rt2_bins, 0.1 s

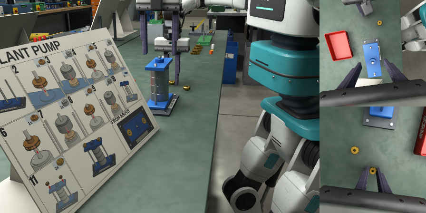R 358 -285 15, 0 0 -100, 92 -38 0, 26. L 446 -67 179, 0 0 -100, -92 38 0, 80. Base. Camera 614 889 363, -16 -92 -36, -98 17 0

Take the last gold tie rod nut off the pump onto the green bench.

0 128 128 128 128 128 128 174 129 128 114 128 128 128 96 128 128 128
